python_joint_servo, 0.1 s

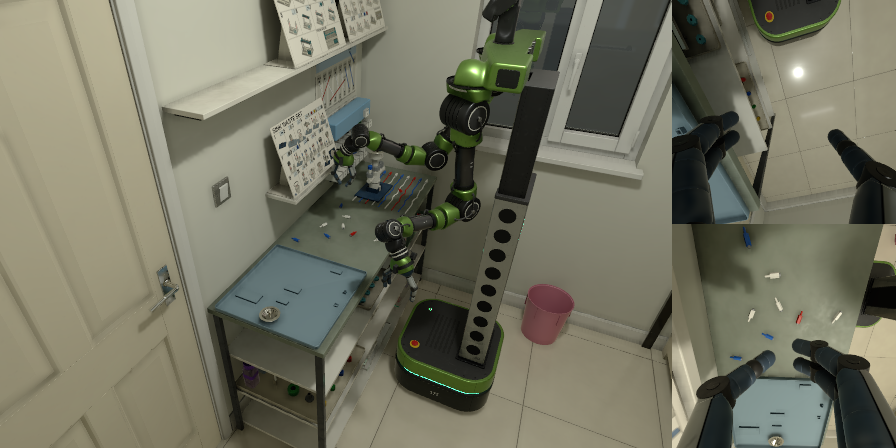R joints -36 25 90 -17 -80 -156, 571 95 1047, -1 -1 -100, -99 -15 1, 18, tips 0 -18 146, 12 17 146, -12 17 147. L joints 58 -17 114 -40 -103 -85, 161 477 892, 0 0 -100, -94 34 0, 98, tips 0 58 146, 12 -57 147, -12 -57 147. Torso joints 737. Base. Camera -169 1647 1980, 37 -74 -56, -89 -45 0
right.servo_j([-0.628, 0.443, 1.579, -0.303, -1.396, -2.714])
right.gripper.move(0.018)
right.move_thumb(0.000, -0.018, 0.146)
right.move_index(0.012, 0.017, 0.146)
right.move_middle(-0.012, 0.017, 0.147)
left.servo_j([1.007, -0.291, 1.990, -0.702, -1.803, -1.485])
left.gripper.move(0.098)
left.move_thumb(0.000, 0.058, 0.146)
left.move_index(0.012, -0.057, 0.147)
left.move_middle(-0.012, -0.057, 0.147)
torso.move(0.737)
base.move(0.000, 0.000, 0.000)

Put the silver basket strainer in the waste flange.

right.servo_j([-0.741, 0.587, 1.330, -0.281, -1.279, -2.714])
right.gripper.move(0.019)
right.move_thumb(0.000, -0.018, 0.145)
right.move_index(0.012, 0.017, 0.147)
left.servo_j([1.008, -0.291, 1.990, -0.701, -1.803, -1.486])
